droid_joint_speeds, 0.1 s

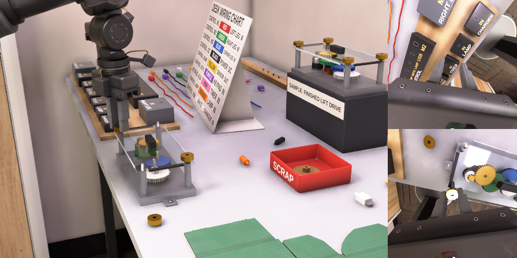R joints 108 18 -106 128 -71 7 170, 400 -122 888, 0 0 -100, 48 -88 0, 24. L joints 120 29 -111 125 -70 18 -66, 434 192 953, 0 0 -100, -94 -33 0, 35. Torso joints 653. Base. Camera 251 -1207 1272, 27 90 -35, 95 -30 -3

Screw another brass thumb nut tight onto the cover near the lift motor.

[0.00, -0.01, 0.00, 0.00, 0.00, 0.00, 0.01, 0.67, 0.00, 0.01, 0.00, 0.01, 0.00, 0.00, 0.00, 0.68, 0.000, 0.000, 0.000, 0.00]
